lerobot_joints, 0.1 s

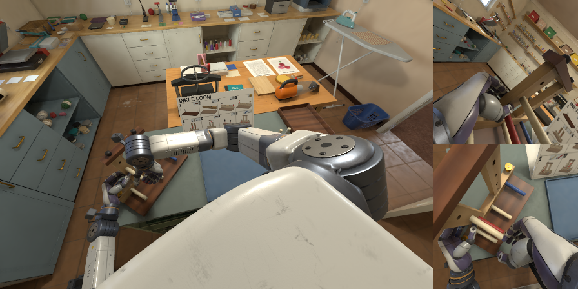R joints 47 16 -69 103 44 -93 143, 455 66 1047, -8 68 -73, 37 -65 -66, 24, tips 15 27 124, 19 65 125, 5 67 125, -13 67 122, -28 69 109. L joints -1 16 -15 83 -50 18 149, 559 116 997, 40 -91 -10, -92 -40 -2, 16, tips 17 -33 124, 19 -64 126, 5 -64 126, -12 -64 122, -27 -59 108. Torso joints 911. Base. Camera 105 -45 1611, 45 -34 -82, -61 -79 0
{"right_j1.pos": 47.0, "right_j2.pos": 15.9, "right_j3.pos": -68.5, "right_j4.pos": 102.8, "right_j5.pos": 44.1, "right_j6.pos": -92.7, "right_j7.pos": 143.2, "right_grip.pos": 25, "right_thumb_x.pos": 15.2, "right_thumb_y.pos": 27.0, "right_thumb_z.pos": 124.3, "right_index_x.pos": 19.1, "right_index_y.pos": 65.2, "right_index_z.pos": 124.9, "right_middle_x.pos": 4.5, "right_middle_y.pos": 67.3, "right_middle_z.pos": 125.2, "right_ring_x.pos": -12.6, "right_ring_y.pos": 67.3, "right_ring_z.pos": 121.6, "right_little_x.pos": -27.5, "right_little_y.pos": 69.5, "right_little_z.pos": 109.2, "left_j1.pos": -1.0, "left_j2.pos": 16.5, "left_j3.pos": -15.1, "left_j4.pos": 83.3, "left_j5.pos": -50.3, "left_j6.pos": 18.1, "left_j7.pos": 149.4, "left_grip.pos": 17, "left_thumb_x.pos": 17.1, "left_thumb_y.pos": -33.2, "left_thumb_z.pos": 123.9, "left_index_x.pos": 19.5, "left_index_y.pos": -64.2, "left_index_z.pos": 126.3, "left_middle_x.pos": 4.5, "left_middle_y.pos": -64.1, "left_middle_z.pos": 126.0, "left_ring_x.pos": -12.1, "left_ring_y.pos": -63.7, "left_ring_z.pos": 121.8, "left_little_x.pos": -26.8, "left_little_y.pos": -59.0, "left_little_z.pos": 108.4, "t1.pos": 910.9, "forward.pos": 0.0, "left.pos": 0.0, "turn_left.pos": 0.0}

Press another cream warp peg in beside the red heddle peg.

{"right_j1.pos": 46.9, "right_j2.pos": 16.2, "right_j3.pos": -68.5, "right_j4.pos": 103.2, "right_j5.pos": 43.4, "right_j6.pos": -92.3, "right_j7.pos": 143.3, "right_grip.pos": 28, "right_thumb_x.pos": 15.3, "right_thumb_y.pos": 27.1, "right_thumb_z.pos": 124.3, "right_index_x.pos": 22.7, "right_index_y.pos": 70.2, "right_index_z.pos": 125.9, "right_middle_x.pos": 4.6, "right_middle_y.pos": 67.3, "right_middle_z.pos": 125.2, "right_ring_x.pos": -12.6, "right_ring_y.pos": 67.2, "right_ring_z.pos": 121.7, "right_little_x.pos": -27.5, "right_little_y.pos": 69.6, "right_little_z.pos": 109.2, "left_j1.pos": -1.5, "left_j2.pos": 15.2, "left_j3.pos": -14.3, "left_j4.pos": 82.1, "left_j5.pos": -49.6, "left_j6.pos": 19.5, "left_j7.pos": 148.9, "left_grip.pos": 1, "left_thumb_x.pos": 18.4, "left_thumb_y.pos": -61.0, "left_thumb_z.pos": 111.9, "left_index_x.pos": 19.6, "left_index_y.pos": -41.8, "left_index_z.pos": 118.0, "left_middle_x.pos": 4.7, "left_middle_y.pos": -53.3, "left_middle_z.pos": 121.8, "left_ring_x.pos": -11.8, "left_ring_y.pos": -58.9, "left_ring_z.pos": 120.3, "left_little_x.pos": -27.1, "left_little_y.pos": -59.0, "left_little_z.pos": 108.4, "t1.pos": 910.4, "forward.pos": 0.1, "left.pos": 0.1, "turn_left.pos": 0.0}
